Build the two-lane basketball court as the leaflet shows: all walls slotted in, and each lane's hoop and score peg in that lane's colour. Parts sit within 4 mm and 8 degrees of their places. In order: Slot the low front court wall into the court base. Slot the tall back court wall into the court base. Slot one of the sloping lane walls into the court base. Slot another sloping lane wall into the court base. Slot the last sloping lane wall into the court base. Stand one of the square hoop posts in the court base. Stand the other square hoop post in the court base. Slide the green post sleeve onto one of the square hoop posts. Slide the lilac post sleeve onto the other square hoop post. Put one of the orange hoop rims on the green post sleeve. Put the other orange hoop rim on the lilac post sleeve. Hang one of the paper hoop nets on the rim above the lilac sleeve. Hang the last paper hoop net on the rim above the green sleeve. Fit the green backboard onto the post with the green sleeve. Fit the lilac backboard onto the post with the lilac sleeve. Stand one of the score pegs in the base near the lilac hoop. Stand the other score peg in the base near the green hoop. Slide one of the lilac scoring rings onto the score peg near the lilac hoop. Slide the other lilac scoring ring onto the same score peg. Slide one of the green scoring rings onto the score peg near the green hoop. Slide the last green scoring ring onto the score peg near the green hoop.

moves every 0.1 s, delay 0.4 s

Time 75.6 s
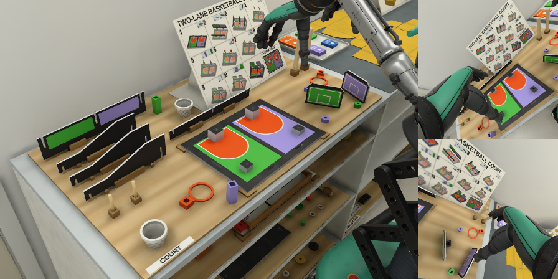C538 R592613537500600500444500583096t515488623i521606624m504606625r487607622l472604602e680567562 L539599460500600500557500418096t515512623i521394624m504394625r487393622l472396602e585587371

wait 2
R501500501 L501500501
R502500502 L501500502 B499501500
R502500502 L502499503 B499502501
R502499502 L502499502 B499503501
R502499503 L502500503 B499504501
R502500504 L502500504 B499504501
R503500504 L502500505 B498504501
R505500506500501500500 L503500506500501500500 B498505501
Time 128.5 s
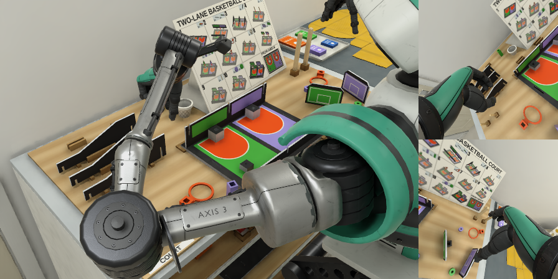C538 R592613537500600500443500582096t515488623i521606624m504606625r487607622l472604602e674596477 L470619428500600500547500412024t515473624i524433625m506434625r490460566l478460559e471599326

L492498489
hold
hold
hold
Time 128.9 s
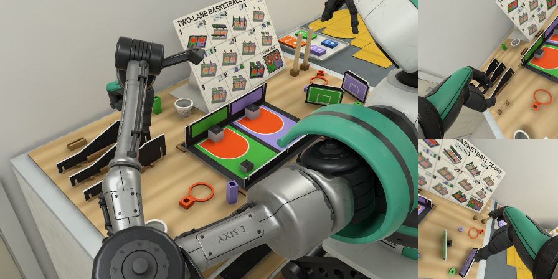C538 R592613537500600500443500582096t515488623i521606624m504606625r487607622l472604602e674596477 L459615414500600501541501409024t515473624i524433625m506434625r490460566l478460559e478595312

hold
B500505500
B500514500
L498500498 B499525500
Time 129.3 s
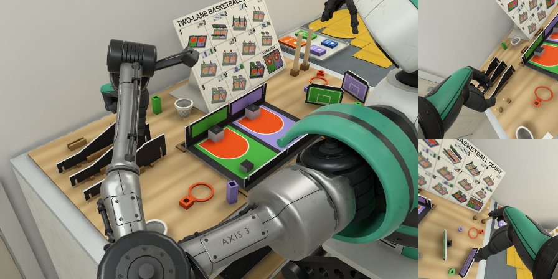C538 R592613537500600500443500582096t515488623i521606624m504606625r487607622l472604602e674596477 L459616414500600500541500409024t515473624i524433625m506434625r490460566l478460559e478595311

B499534500
B499542500
B498548500
B498552500
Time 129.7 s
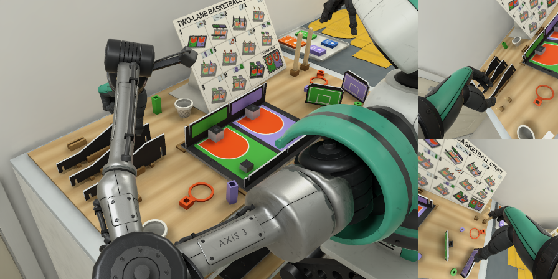C538 R587614532500600499443500582096t515488623i521606624m504606625r487607622l472604602e670596473 L455615409500600500541500409024t515473624i524433625m506434625r490460566l478460559e474595307

B498555500
B498556500
B498554501
B499551501
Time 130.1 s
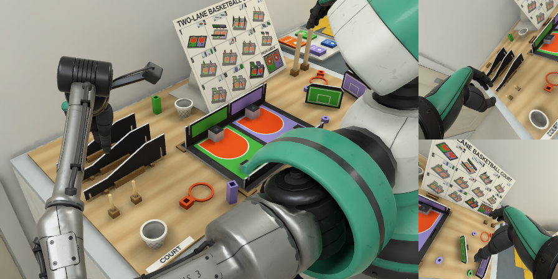C538 R574613519500600500443500582096t515488623i521606624m504606625r487607622l472604602e656596459 L441615395500600500541500409024t515473624i524433625m506434625r490460566l478460559e461595293

B499546500
B499539500
B499530500
B499520500
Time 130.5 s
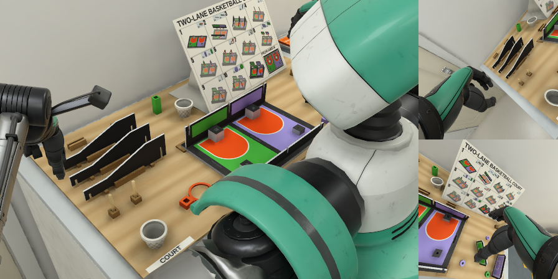C538 R556613500500600500443500582096t515488623i521606624m504606625r487607622l472604602e640596442 L423616376500600501541500409024t515473624i524433625m506434625r490460566l478460559e445595276

B499510500
hold
hold
hold
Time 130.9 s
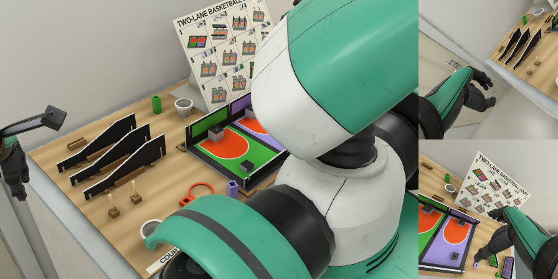C538 R548613492501600500443500582096t515488623i521606624m504606625r487607622l472604602e631596432 L415616368500600501541500409024t515473624i524433625m506434625r490460566l478460559e435595266

hold
hold
hold
hold
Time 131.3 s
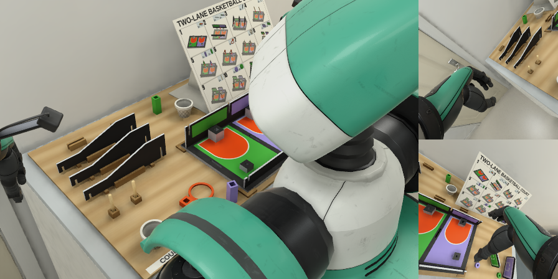C538 R548613492500600500443500582096t515488623i521606624m504606625r487607622l472604602e631596432 L416615368500600500541500409024t515473624i524433625m506434625r490460566l478460559e435595266

hold
hold
Ri501500500r500487501l500497502
Ri502500500m501500500r500460494l502476507
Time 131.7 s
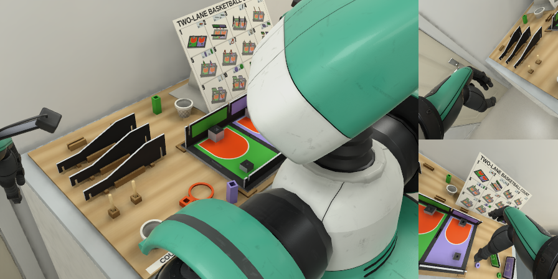C538 R548613492500600500443500582096t515488623i521606624m504606625r487607622l472604602e630596432 L416615368500600500541500409024t515473624i524433625m506434625r490460566l478460559e435595266

Ri502500500m502500500r502439468l506444494
Rr503450451l507439465
Rr502476453l504462454
Rr501496474l501491465
